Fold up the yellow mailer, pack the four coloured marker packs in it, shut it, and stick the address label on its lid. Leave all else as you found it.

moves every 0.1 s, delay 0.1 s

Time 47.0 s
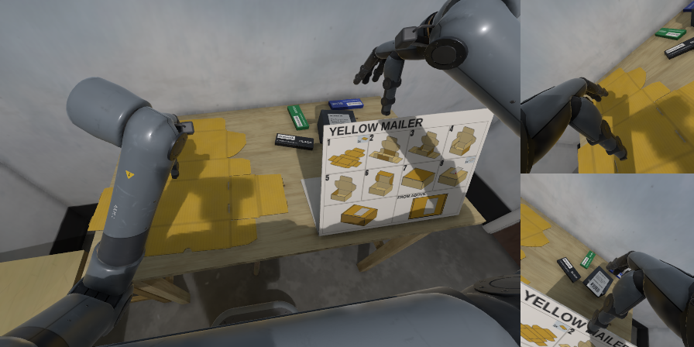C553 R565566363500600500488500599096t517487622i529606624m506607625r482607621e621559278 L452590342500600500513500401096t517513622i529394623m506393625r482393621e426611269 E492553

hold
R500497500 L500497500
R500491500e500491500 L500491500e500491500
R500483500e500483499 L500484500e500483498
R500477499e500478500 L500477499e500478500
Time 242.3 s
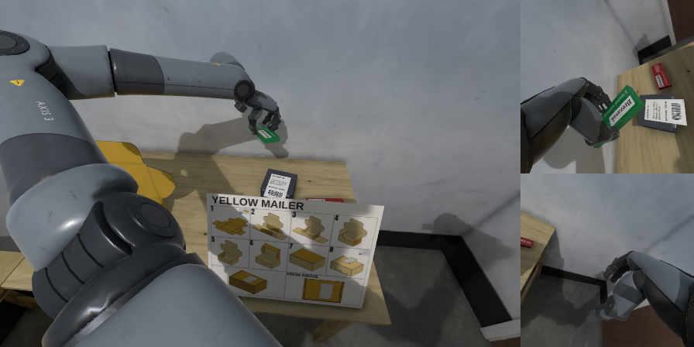C545 R629577283504600507549492587057t517510623i527583624m506584625r484583621e595601212 L505589398494599511410499455041t516483623i526425625m506427624r486437619e418521328 E543546

L512458473500483500500
L507474483500490499500r500497501
L503491494
L500500500499500500500
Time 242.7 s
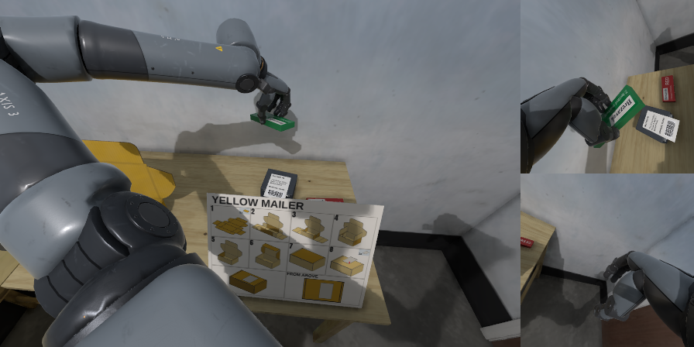C545 R629577283504600508549491587057t517510623i527583624m506584625r484583621e595601213 L509574389492599511421501439041t517483623i526425625m506427624r486436620e417515324 E543546

hold
Lr500502500
hold
L501499498505499500500
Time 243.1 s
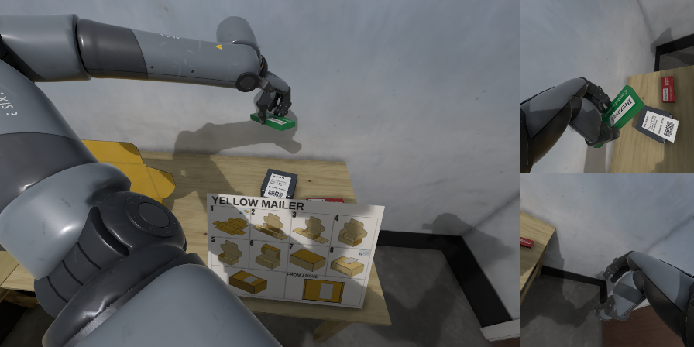C545 R629577283504600507549492587057t517510623i527583624m506584625r484583621e595601212 L509575389492599510420500439041t517483623i526425625m506427624r486435621e417516323 E543546

L500498497510499500500r500497500e497492491
L499498497512499500500
L500498496513499500500
L500500496513499500500r500504499
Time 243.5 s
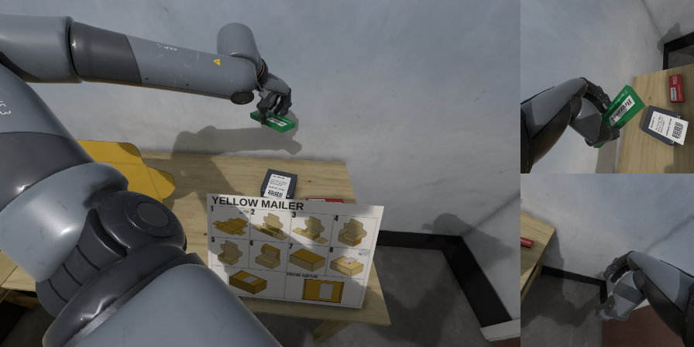C545 R629577283504600507549492587057t517510623i527583624m506584625r484583621e595601212 L509574389492597524421509439041t517483623i526425625m506427624r486434621e416512319 E543546

L500499496512500500500
L500499498507500500500
Lr500498501
L500500500
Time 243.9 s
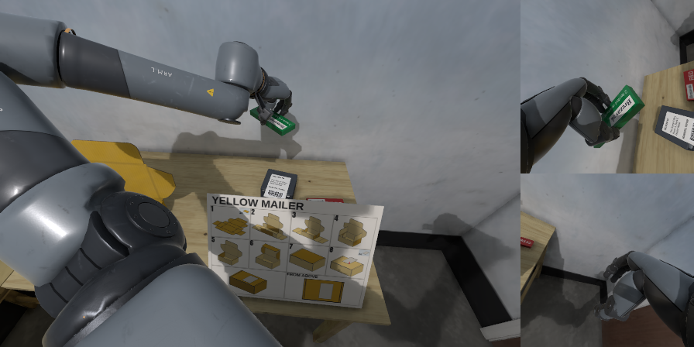C545 R629577283504600507549492587057t517510623i527583624m506584625r484583621e594601212 L509574388492592537422517440041t517483623i526425625m506427624r486438620e415510317 E543546

hold
Lt506466490
B500500506
Lm500510497 B500500516
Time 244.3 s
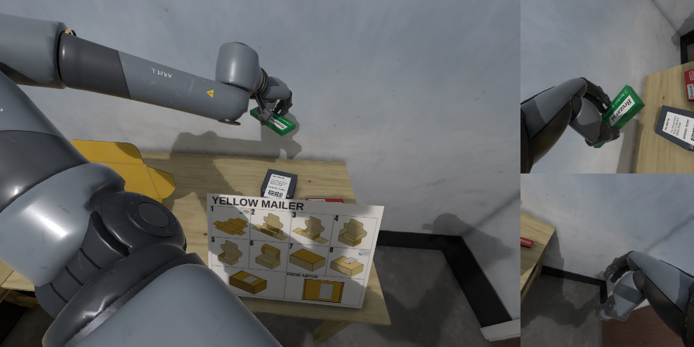C545 R629577283504600507549492587057t517510623i527583624m506584625r484583621e595601212 L509574388492593537422517440041t517484623i526425625m506427624r486435621e415510317 E543546

B500500529
L498500501 B500500540
R498499502 L497501501 B500500550
B500500559
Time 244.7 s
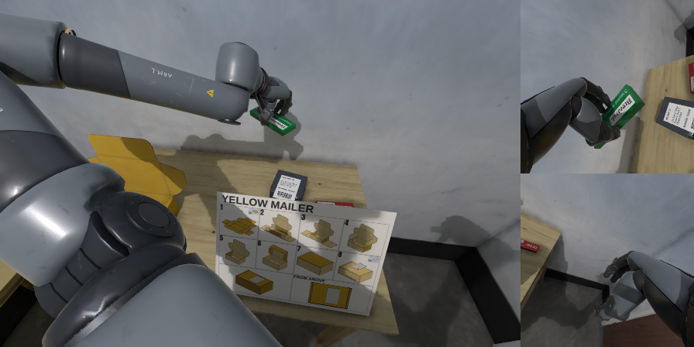C545 R629577283504600508549491587057t517510623i527583624m506584625r484583621e595601214 L509574388492593537422517440041t518484623i526424625m506427624r486435621e413510315 E543546

R499500501 B500500566
L499499500 B500500571
B500500575
Lt503466490 B500500579
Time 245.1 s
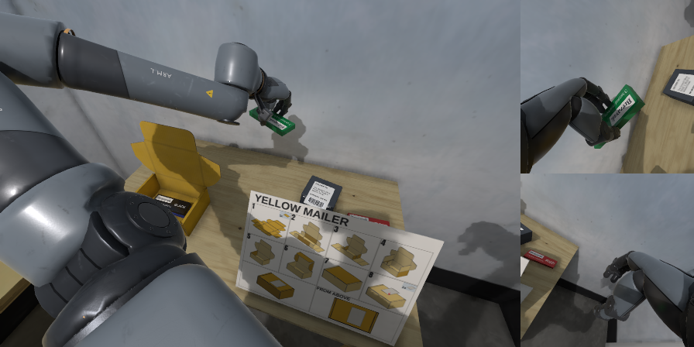C545 R629577284504600507549492587057t517510623i527583624m506584625r484583621e595601215 L509574388492593537422517440041t518484623i526424625m506427624r486435621e413510314 E543546

B500500580
B500500579
B500500577
B500500573
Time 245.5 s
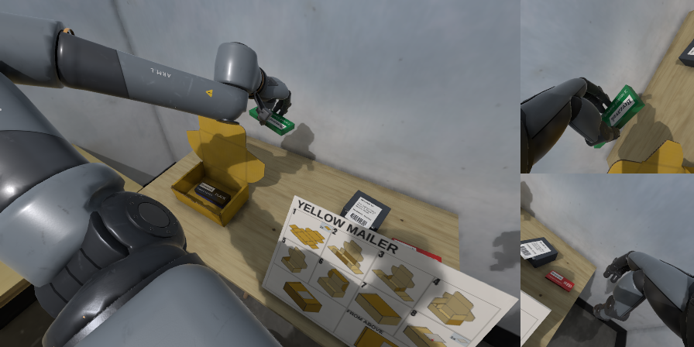C545 R629577284504600507549492587057t517510623i527583624m506584625r484583621e595601215 L509574388492593537422517440041t517484623i526425625m506427624r486435621e413510314 E543546

B500500567
B500500559
B500500550
L501499499 B500500540
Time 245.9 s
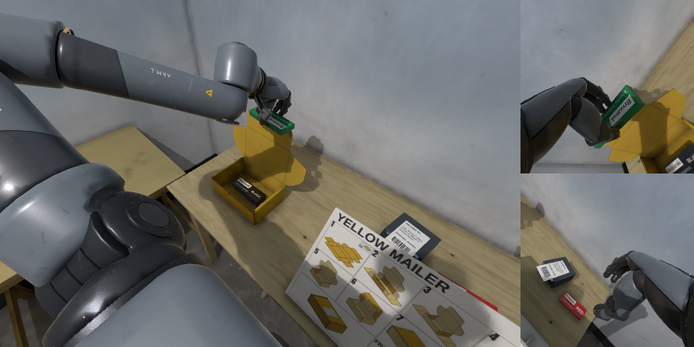C545 R629577284504600507549492587057t517510623i527583624m506584625r484583621e595601214 L509574388492593537422517440041t517484623i526425625m506427624r486435621e414510315 E543546

B500500530
R501500498 L502500499 B500500518
L502500499 B500500507
R501500498
